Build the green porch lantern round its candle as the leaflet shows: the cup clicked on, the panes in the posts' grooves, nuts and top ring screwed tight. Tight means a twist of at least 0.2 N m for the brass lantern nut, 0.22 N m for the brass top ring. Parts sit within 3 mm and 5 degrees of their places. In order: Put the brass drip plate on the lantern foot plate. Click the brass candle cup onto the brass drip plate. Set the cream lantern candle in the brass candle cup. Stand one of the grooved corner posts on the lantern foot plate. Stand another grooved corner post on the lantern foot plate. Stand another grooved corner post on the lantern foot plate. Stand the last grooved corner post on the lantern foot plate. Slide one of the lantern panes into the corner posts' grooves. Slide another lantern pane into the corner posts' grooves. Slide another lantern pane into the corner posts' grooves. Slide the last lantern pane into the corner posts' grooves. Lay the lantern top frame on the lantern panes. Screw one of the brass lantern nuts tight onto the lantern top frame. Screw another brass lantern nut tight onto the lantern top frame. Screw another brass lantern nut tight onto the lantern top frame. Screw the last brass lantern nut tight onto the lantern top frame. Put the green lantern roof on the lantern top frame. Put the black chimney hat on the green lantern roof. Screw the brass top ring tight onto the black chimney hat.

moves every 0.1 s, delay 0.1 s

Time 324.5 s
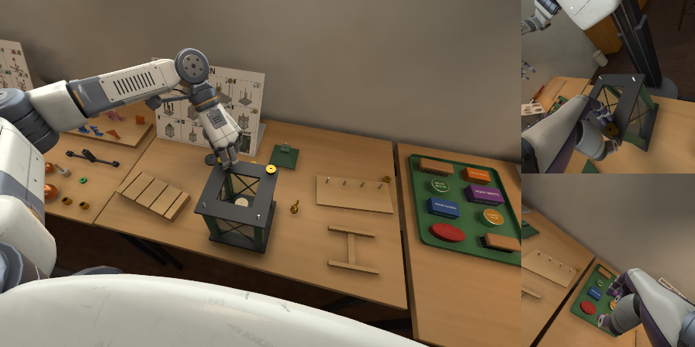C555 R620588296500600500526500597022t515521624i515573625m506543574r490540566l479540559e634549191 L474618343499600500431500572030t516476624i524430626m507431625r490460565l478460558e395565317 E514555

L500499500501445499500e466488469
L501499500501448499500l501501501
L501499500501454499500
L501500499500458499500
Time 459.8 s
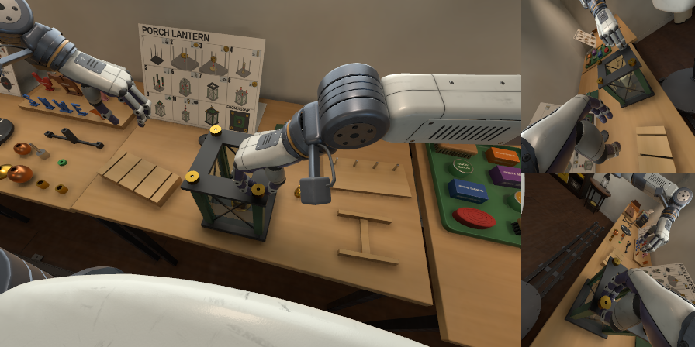C555 R498591304500600499407501536016t513531623i524563625m506561624r490540561l479540555e604542292 L426586346500600500400500499044t515483624i524423625m506424625r490460566l479461559e365550278 E514555

R497499499501548501500t504513497i499494499r500501497l500501498
R497499500501551500500t505512497i499495499m500498500l500501498
R497499500501554500500t505511497r500501498l500501498
R497499501501556500500t506510498i499496499m500499500r500501498e442484522
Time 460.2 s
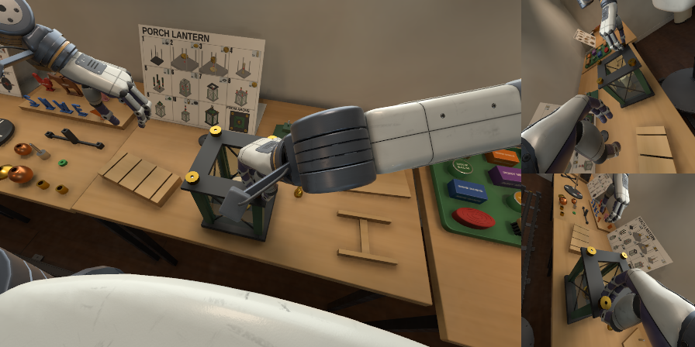C555 R498591304500600499451501587016t512530624i524563625m506561624r490541558l478541552e595539297 L426587346500600500400500499044t515483624i524423625m506424625r490460566l479461559e365550279 E514555

R497499501501557500500t506508498i499497499r500501499l500501499e438475517
R496499501501557500500t503505499i500499500e434455506
R497500501501558499500t500501500i501500500m501500500r500500501l500500501e438459501
R497499501501538499500t500499500i500502500m500502500r500499501
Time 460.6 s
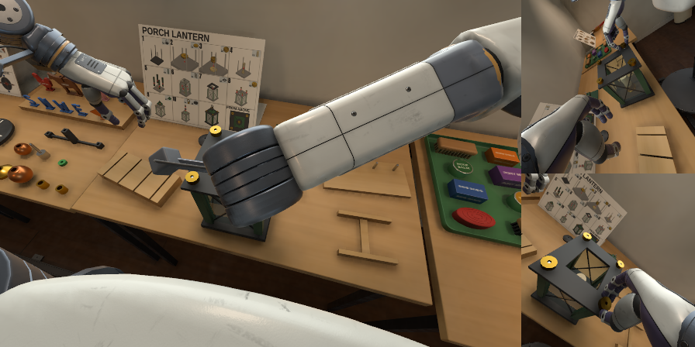C555 R498591304499600499529501596018t512529624i523563625m506561624r490542556l478542551e572528303 L426586346500600500400500499044t515483624i524423625m506424625r490460566l479461559e365550279 E514555

R498499502501495499500t501497500i500504500m500504500
R500500502501459500500t501496500i500505500m500504500e535498494
R502500500500445500500e552506491
R501500499500443500500i500502500
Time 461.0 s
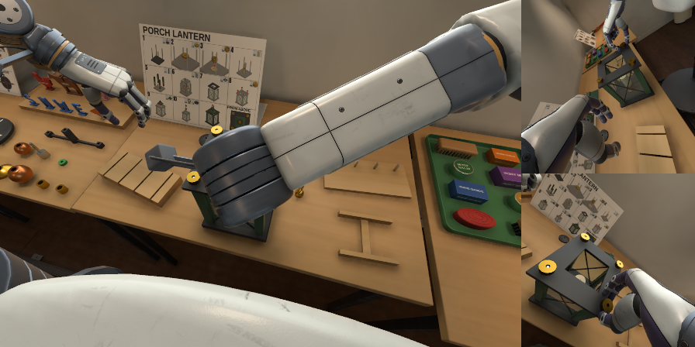C555 R498591304501600500504500600027t512525624i524568625m506567625r490541557l478541552e575524301 L426586346500600500400500499044t515483624i524423625m506424625r490460566l479461559e365550278 E514555

R500500500500443501500t501499500m500501500r500500502l501499502
R500500501500444501500t502499500i500501500m500502500r500498503l501499503
R500500500500448501500r500499506l500500503
R500499500501451501500t502500500l500499504e534511483
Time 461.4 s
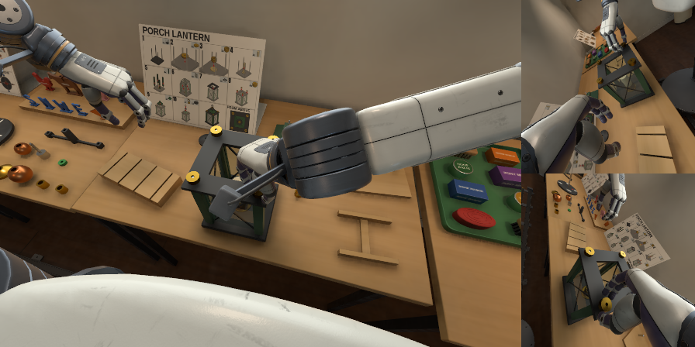C555 R498591304501600500433501574030t514524624i524569625m506569625r490539561l478541555e597531294 L426586346500600500400500499044t515483624i524423625m506424625r490460566l479461559e365550278 E514555

R500499500500454501500t501500500l500499504
R500499501500457501500r500500502
R499500501500459501500r500500502l501499502
R499500501500459501500e499536507
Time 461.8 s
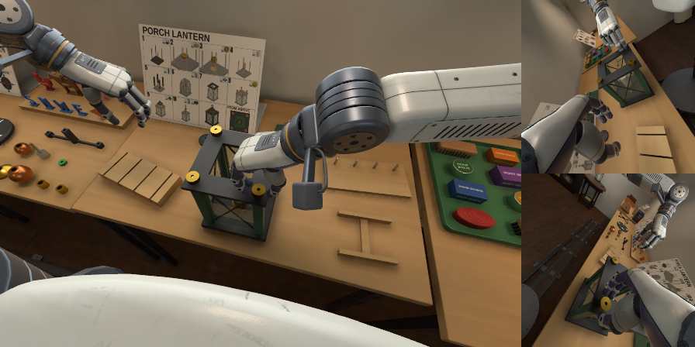C555 R498591304501600501402501521030t515524624i524569625m506569625r490540565l478539559e603536291 L426586346500600500400500499044t515483624i524423625m506424625r490460566l479461559e365550278 E514555

R499500501500458500500e490555513
R500501500499455500500r500501501e481555515
R500501500500449500500
R500500500500444500500t500505500i500496500m500496500
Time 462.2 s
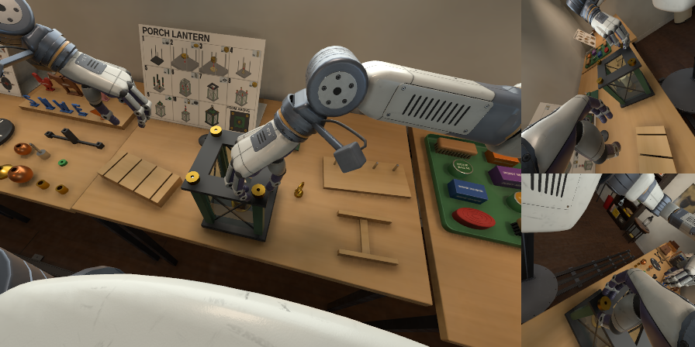C555 R498592304500600500409500458030t515524624i524569625m506569625r490540566l479539560e596556297 L426587346500600500400500499044t515483624i524423625m506424625r490460566l479461559e365550278 E514555

R499500500500443499500
R499500500500468499500i500496500m500496500
R499500500500511499500t500501500i500499500m500500501e509495497
R502500500501543499500t501507498i499497499m500498499r500500499l500500499
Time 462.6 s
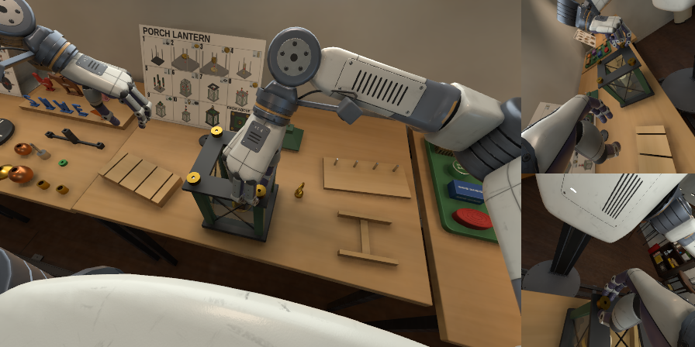C555 R498591304500600500433500426023t515527624i524566625m506565625r490540566l479539560e588557301 L426587346500600500400500499044t515483624i524423625m506424625r490460566l479461559e366550278 E514555

R503500500501555500500t502514496i499494498m500495498r500500497l500500497
R501499500501555501500t502516495i499493498m500493497l501500497
R499500500500551501500t502513496i499493498r500500497e527477484
R498499499500547501500i499491498r500500497l501501497
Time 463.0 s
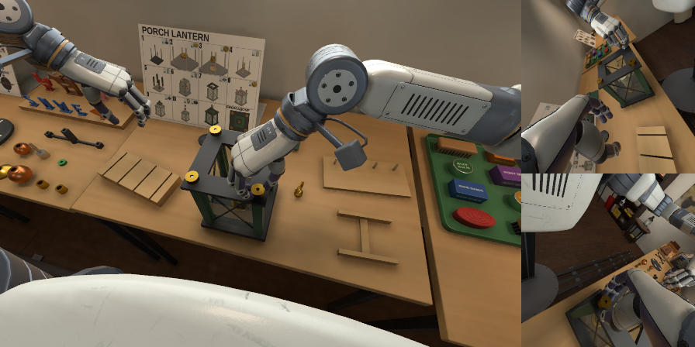C555 R498591304501600500400501492017t514531623i524564625m506562624r490540563l479539557e601551294 L426586346500600500400500499044t515483624i524423625m506424625r490460566l479461559e365550278 E514555

R498499499500545501500t503514496i499492498e507480494
R498499500501544501500r500500497
R498499500501545500500i499494498r500500497l500500498e491489506
R498500500501547500500
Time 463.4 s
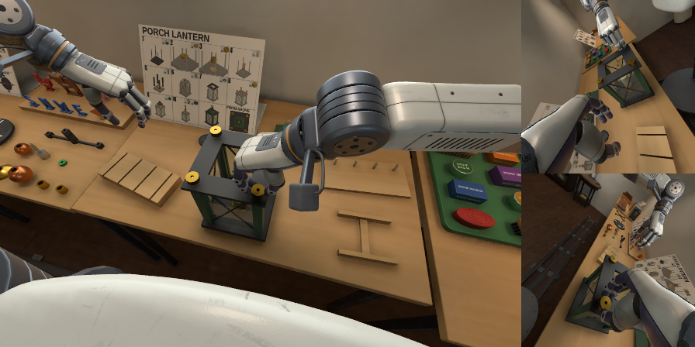C555 R498591304500600500411500546016t513531623i524563625m506562624r491540560l479540554e603545292 L426586346500600500400500499044t515483624i524423625m506424625r490460566l479461559e365550278 E514555

R498500500500549500500t505513497i499495499r500501497l500500498
R497499500500553500500m500498500l500501498
R497499501501555500500t506512497
R497500501501556499500r499501499e439475520
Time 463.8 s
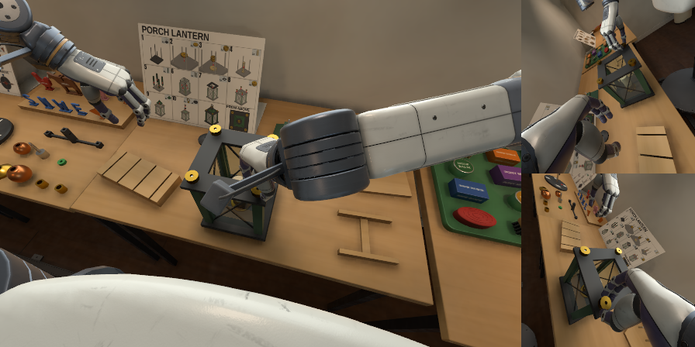C555 R498590304500600499464501593017t512530624i524563625m506562624r491541557l479540552e592540298 L426585346500600500400500499044t515483624i524423625m506424625r490460566l479461559e365550279 E514555

R497500501501557499500t504508498i499497499m500499499e435452510
R497500502501558499500t501502500i500499500m500500499r500500501e437449502
R497499502501548499500t500499500i500502500m500502500r501499500
R498499502501508499500t501497500i500504500m500504500
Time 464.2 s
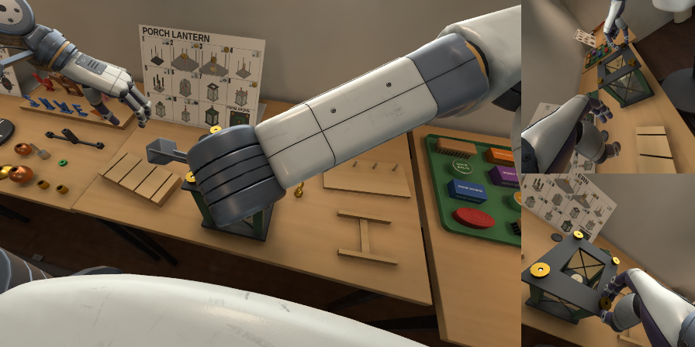C555 R498591304499600500547500588020t511528624i524563625m506564624r491541557l479541551e564525304 L426587346500600500400500499044t515483624i524423625m506424625r490460566l479461559e365550279 E514555

R499500502500473499500t502496500i500505500m500504500e520496496
R502500500500472499500t501497500
hold
Ri500501500r500500501l500499501
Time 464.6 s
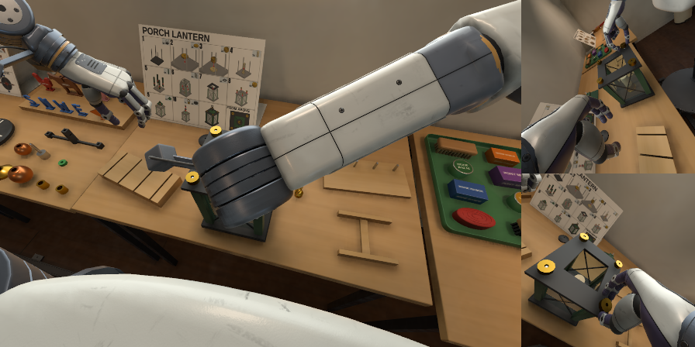C555 R498591304500600500523500597028t513525624i524568625m506567624r491541557l479541551e569524302 L426586346500600500400500499044t515483624i524423625m506424625r490460566l479461559e365550278 E514555

R498500501500499500500t501499500i500501500m500501501r499500504l501498503
Rt502499500i500501500m500502501r499499504l500499505
Ri500501500r499500506
Rl500500502
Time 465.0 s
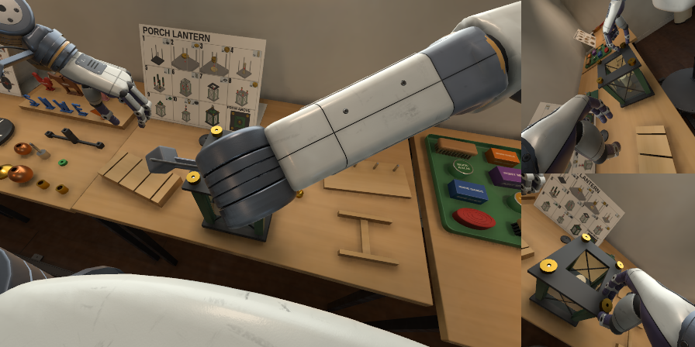C555 R498591304500600500521500598030t514524624i524569625m506569625r490540561l479539555e570524302 L426587346500600500400500499044t515483624i524423625m506424625r490460566l479461559e365550278 E514555

Rr500501503l500500503
R499501500500495500500r500500502l500500502
R500501500500476500500r500500502
R501500500500456500500l500500502
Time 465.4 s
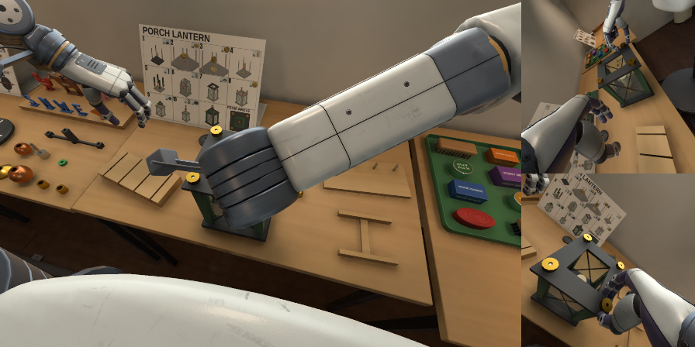C555 R498591304500600500509500600030t515524624i524569625m506569625r490540565l478539558e574524301 L426587346500600500400500499044t515483624i524423625m506424625r490460566l479461559e366550278 E514555

R502500500500445500500r500500501e559511483
R502500500500444500500
R500499500500447500500e549512480
R499499500500452501500e536503481
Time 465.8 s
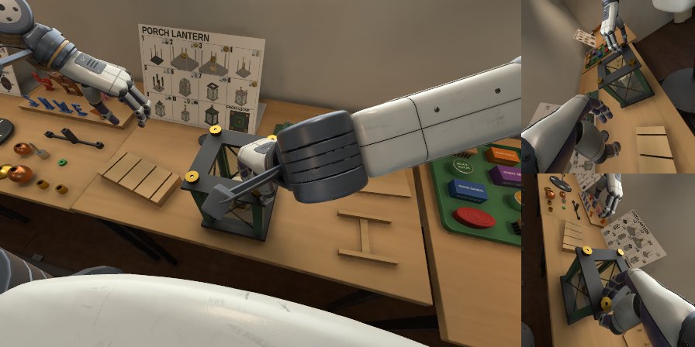C555 R498591304501600500444501583030t515524624i524569625m506569625r490540566l478539560e591528296 L426586346500600500400500499044t515483624i524423625m506424625r490460566l479461559e365550278 E514555

R499499500500456501500
R500499501500458501500
R500499501500460501500
R500500502500459501500e505535505
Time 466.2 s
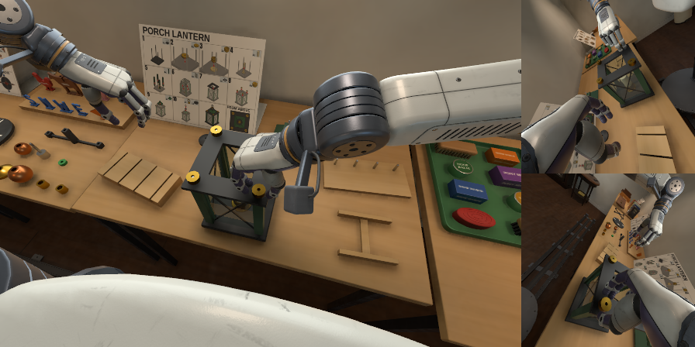C555 R498591304501600500406501534030t515524624i524569625m506569625r490540566l478539560e602530291 L426586346500600500400500499044t515483624i524423625m506424625r490460566l479461559e365550279 E514555

R499500501500458501500e496557512
R500501500499456500500e487558514
R501501500500450500500
R500500500500446500500t500504500i500496500m500496500
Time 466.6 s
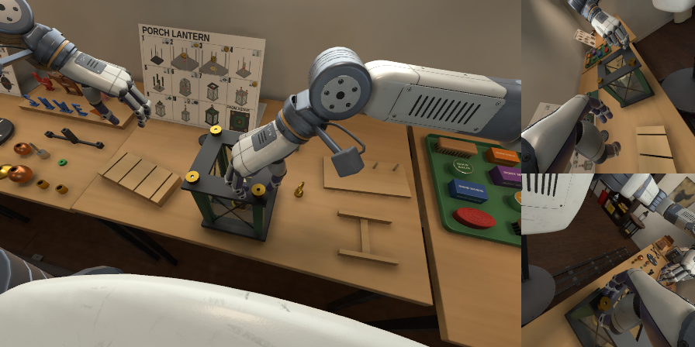C555 R498591304500600500406500465030t515524624i524569625m506569625r490540566l478539560e598552296 L426586346500600500400500499044t515483624i524423625m506424625r490460566l479461559e365550278 E514555

R499500500500443500500
R499500500500453499500i500496500m500496500e461505517
R499500501500492499500t500503500i500497500m500497500
R500500501501532499500t501503500i500499500m500499500e526492489
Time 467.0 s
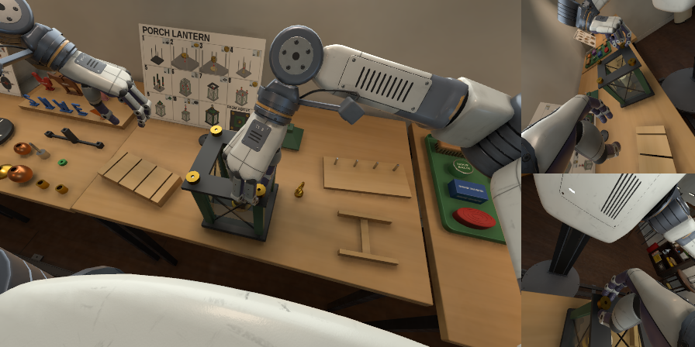C555 R498591304500600500437500422023t515527624i524565625m506565625r490540566l478539560e587556301 L426587346500600500400500499044t515483624i524423625m506424625r490460566l479461559e366550278 E514555

R502500500501553500500t501510498i499496499m500496499r500500498l501500498
R502499499500555500500t502515496i499493498m499494498r500500497e539479480
R500500499500552501500i499492498l501501497e529470482
R498500499500547501500t503514496i499490497m500493497r500500497
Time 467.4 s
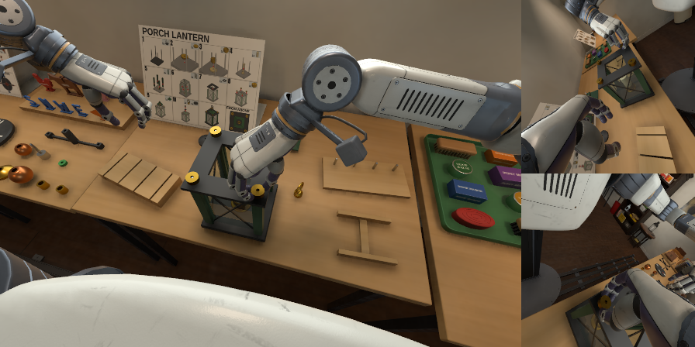C555 R498591304501600500401501485016t514531624i524564625m506562624r490540563l479539557e600548294 L426587346500600500400500499044t515483624i524423625m506424625r490460566l479461559e365550278 E514555

R499499499501544501500t503512497i499491498m500495499r500500497l501500498e511466489
R499499499500542501500i499493498m500497499l500500498e502482496
R499499499500543500500t504510498i499496499m500499500r500500497l500500498e496492502
R498500499500544500500t504507498i499497499l500500498
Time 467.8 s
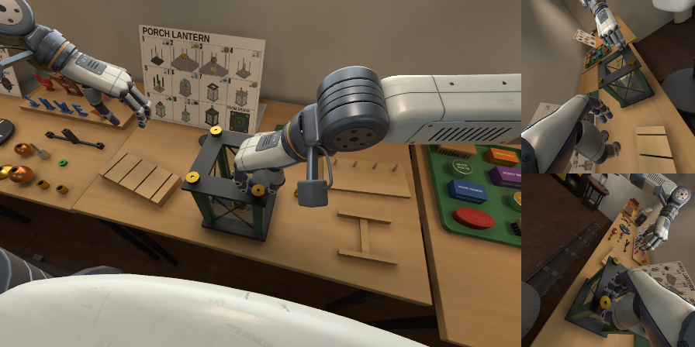C555 R498591304500600499410501545016t513530624i524563625m506561624r490540560l479540555e603540292 L426587346500600500400500499044t515483624i524423625m506424625r490460566l479461559e365550278 E514555

R498500500501546500500t504505499m501500500r500501497l500501498
R497500500501549500500t504504499i499498499m500501500l500501498
R497500500501554500500l500501499
R497500500501556500500i500499500r500501501
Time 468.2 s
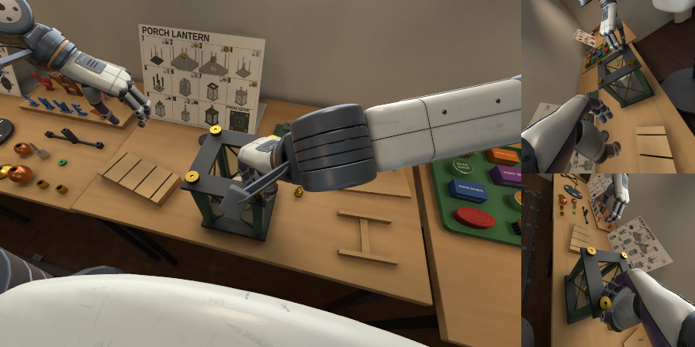C555 R498591304500600499459501591019t513529624i523563625m506562625r490541558l478541552e590535299 L426586346500600500400500499044t515483624i524423625m506424625r490460566l479461559e365550279 E514555

R497499500501557500500t505508499i500498500m500498500l500500501e436476517
R497499500501557499500t503505499i500499500m500499500r500501500e435459507
R498499501501558499500t500501500i500500499m500499500r500500499l500500499e437459500
R498499501501538499500t500498500i500502500m500502500r500499499l500500499
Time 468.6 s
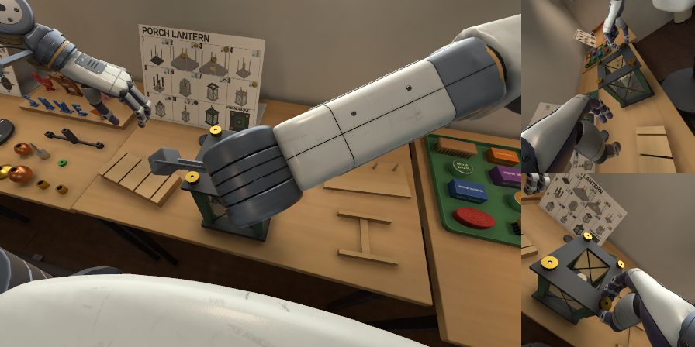C555 R498591304499600499538501592019t513528624i523563625m506563625r490542558l478541553e566523303 L426586346500600500400500499044t515483624i524423625m506424625r490460566l479461559e365550279 E514555

R499500502501495499500t500496500i500504500m500504500e500490497
R500500502500460499500t501496500i500505500m500503499
R502500500500445500500t500497500i500502500e554509492
R502500499500443500500i500501500
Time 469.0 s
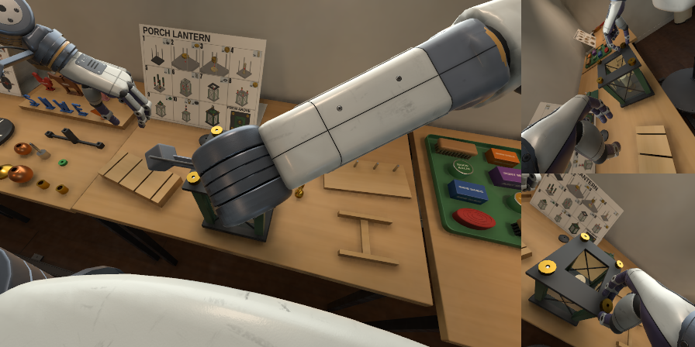C555 R498591304500600500515500599027t513524624i523567625m506566625r490541558l478541552e569521301 L426587346500600500400500499044t515483624i524423625m506424625r490460566l479461559e365550278 E514555

R501500499501442500500t501499500i500501500m500502500r500500502l500500502
R499499500501444501500t501500500m500503501r500499504l500500503
R500500500500447501500t502500500i500502501l500499503e547514480
R500499501500451501500r500498503l500500503
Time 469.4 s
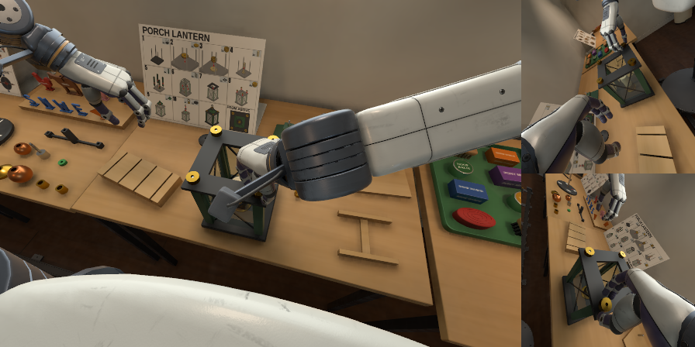C555 R498591304501600500439501580030t514524624i523568625m506569625r491540561l478541554e592528296 L426586346500600500400500499044t515483624i524423625m506424625r490460566l479461559e365550278 E514555

R500499501500455501500r500500502l501498503
R500500501500457501500r500500502l501499503
R500500501500459501500r500500502l500500502e508524500
R499500501500458501500r500500502l500500502e500545508
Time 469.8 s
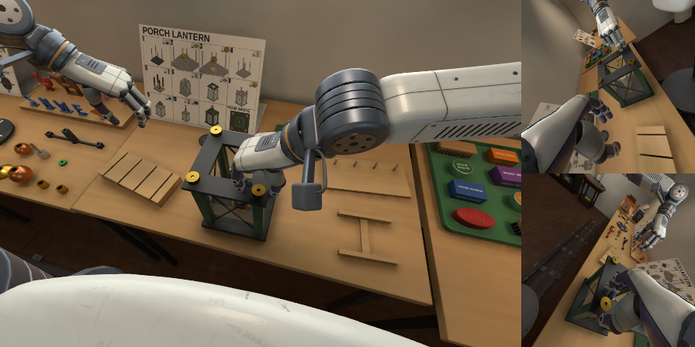C555 R498591304501600501404501528031t515524624i523570626m506570625r491540563l479539558e602532291 L426587346500600500400500499044t515483624i524423625m506424625r490460566l479461559e365550278 E514555

R500500501500457500500e491558513
R500501500500453500500r499501502
R500501500500448500500
R499500500500458500500
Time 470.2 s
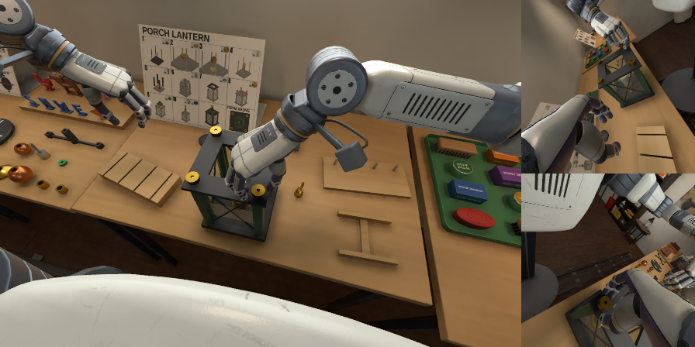C555 R498591304500600500406500465031t515524624i523570626m506570625r490540566l478539560e599551295 L426587346500600500400500499044t515483624i524423625m506424625r490460566l479461559e365550278 E514555

R499499500500478500500
hold
hold
hold
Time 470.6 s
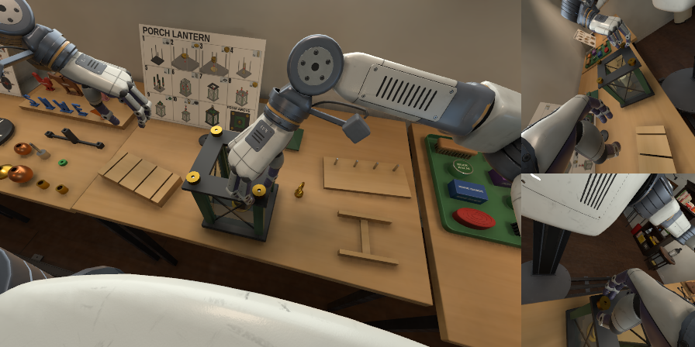C555 R498591304499600500420500440031t515524624i523570626m506570625r490540566l478539560e592555299 L426587346500600500400500499044t515483624i524423625m506424625r490460566l479461559e365550278 E514555

R499501500500478499500t500505500i500494500m500495500
R499501500500462499500
R498500501500489500500m500494500
R500500501500529500500i500497499m500499499e524494490
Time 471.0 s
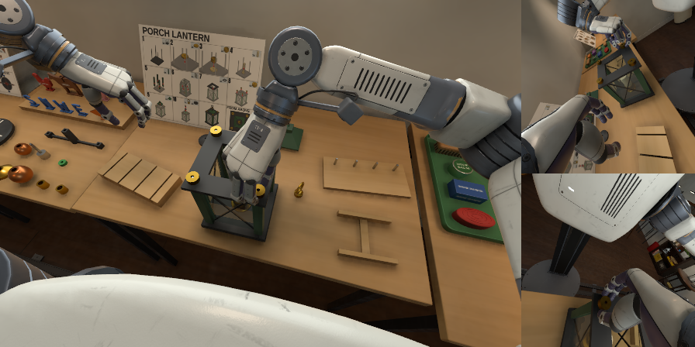C555 R498591304500600500442500419023t515527624i523565626m506565626r490540566l478539560e586557302 L426587346500600500400500499044t515483624i524423625m506424625r490460566l479461559e365550278 E514555

R503500500500552500500t501507498i500495498m500497498r500500498l501500499
R503499499500555500500t502513497i499493498m500496498r500500497l501500497
R500499499500552501500t501514496i499491498m500494498e531475482
R498499500500548501500t502513496i498491497r500500497l501500497e522465485
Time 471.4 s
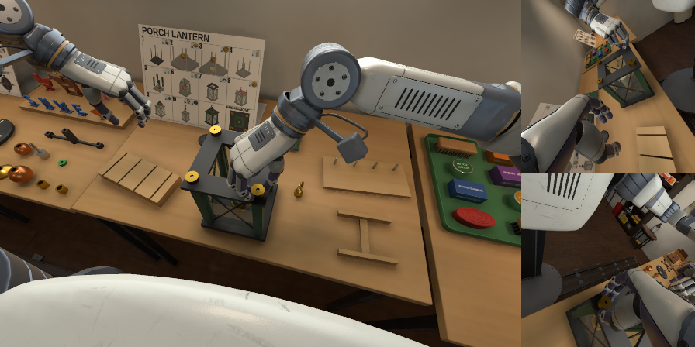C555 R498591304501600500403501475017t514531624i524564625m506563624r490540564l479539558e597553296 L426586346500600500400500499044t515483624i524423625m506424625r490460566l479461559e365550279 E514555

R499499500500544501500i499490497m500495498r500500497l501500497
R499499499501543501500t503510497i499493498m500498499e505483495
R499499500501542501500m500498500r500500497l500500498e495498502
R498499500500544500500t504510498i499494499r500501497l500500498
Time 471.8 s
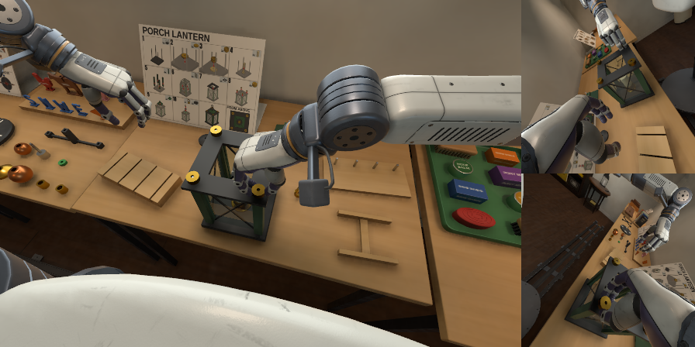C555 R498591304500600500407500537017t513530624i524562625m506561624r490540561l479539555e604541292 L426586346500600500400500499044t515483624i524423625m506424625r490460566l479461559e365550279 E514555

R498499500500547500500t504509498i499495499m500498500l500500498
R498500500501551500500m500499500r500501498l500501498
R498500500501554500500t504507499i499497499m499500500r500501498
R498500500500557500500t504505499i499498499m500501500r500501499l500501499e442486523
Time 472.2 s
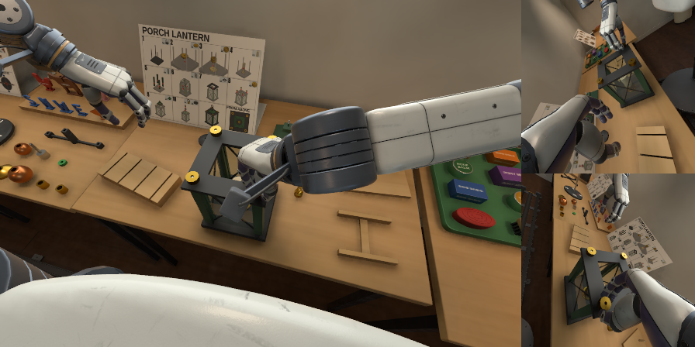C555 R498591304500600500451500587017t513529624i524562626m506561624r490541558l478540552e595539297 L426586346500600500400500499044t515483624i524423625m506424625r490460566l479461559e365550279 E514555

R497500501500557499500t504504499r500501501l500501501e437476518
R497500501500557499500t502502500i500499500r500500501l500500501e435456507
R498499501500557499500t500501500i501500500m500499500l500499500e439460501
R499499500501537499500t500499500i500502500m500501500r500499499l500499499
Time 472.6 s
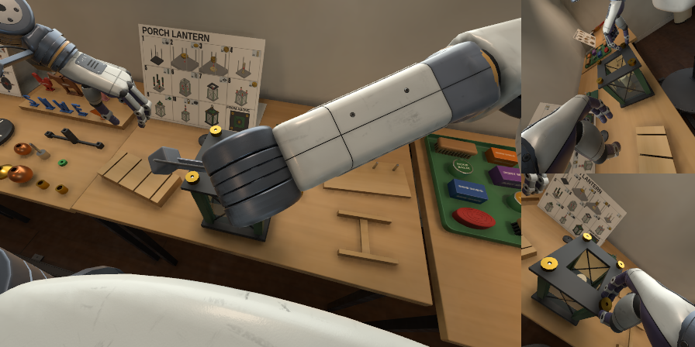C555 R498591304499600500538501592020t513527624i524562625m506563625r490541558l478541553e566525303 L426587346500600500400500499044t515483624i524423625m506424625r490460566l479461559e365550279 E514555

R500500500500495498500t500498500i500505500m500503500
R501501500500460499500t501495499i500508500m500505499r500500501l501500501
R502500500500445499500t501497500m500506500r500500504l501499503
R502500499500443499500t501499500m500504500l501499505
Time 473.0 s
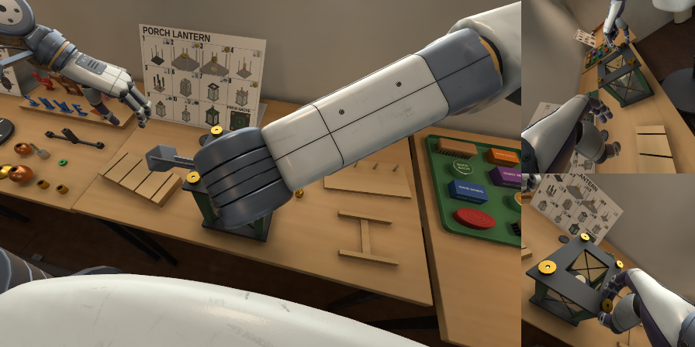C555 R498591304500600500515500599028t514524624i524568625m506567624r490541558l478540553e569524302 L426587346500600500400500499044t515483624i524423625m506424625r490460566l479461559e365550278 E514555

R500500500500442500500
R500500500500445500500r500500504
R501500500500447500500t501500500r500501503l500500502
R501499500500451501500r500500502
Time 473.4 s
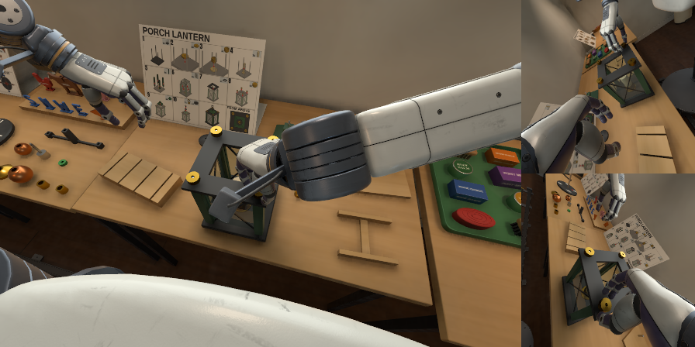C555 R498591304501600500433501574031t514523624i524570625m506570625r490541564l479539557e597531294 L426587346500600500400500499044t515483624i524423625m506424625r490460566l479461559e365550278 E514555

R500499501500455501500r500500502l500500502
R499500501500458501500
R499500501499459500500
R499500501499458500500e498535507
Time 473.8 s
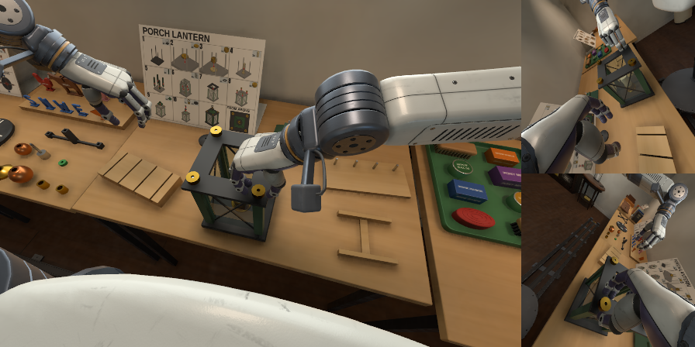C555 R498591304501600501404500528031t515524624i524570625m506570625r490541565l479539559e603535291 L426587346500600500400500499044t515483624i524423625m506424625r490460566l479461559e365550278 E514555

R500500501500458501500e491556512
R501501500500455501500e481553514
R501501500500449500500
R499500500500444499500t500505500i500495500m500496500
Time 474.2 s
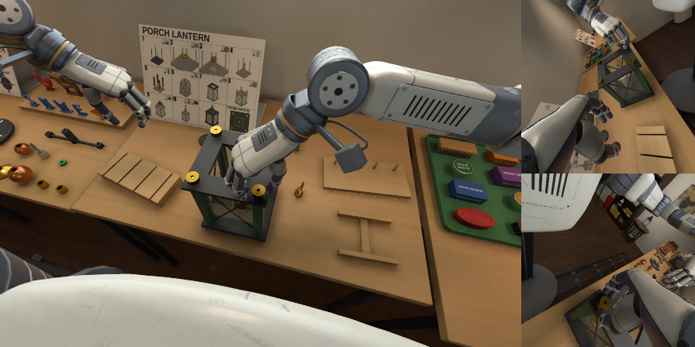C555 R498591304500600501406500467031t515524624i524570625m506570625r490541566l479539559e599552295 L426586346500600500400500499044t515483624i524423625m506424625r490460566l479461559e365550278 E514555

R498500500500443499500
R499500500
R500500500500510499500t500499500i499500500m500501500
R502500500500543499500t500505499i499498500m500499500e533491486
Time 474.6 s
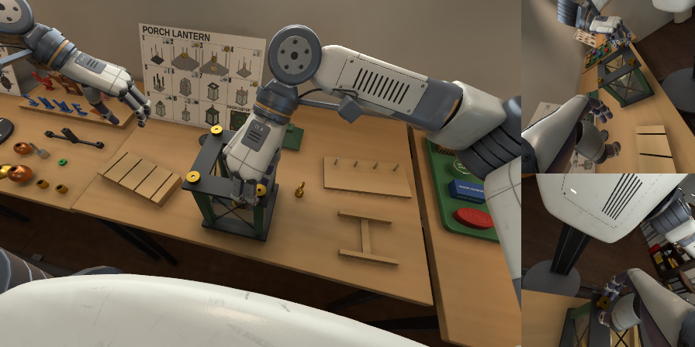C555 R498591304500600500439500421023t515527624i524566625m506566625r490541566l479539559e586558302 L426587346500600500400500499044t515483624i524423625m506424625r490460566l479461559e366550278 E514555

R502500499500555500500t501512497i499494499m500495499r500500497l500501498
R501499500501556501500t502517495i499491498m500492498l501500497
R499499500501551501500l501501497
R498499500500547501500t503515496i499491497m500495498r500500497l501501498
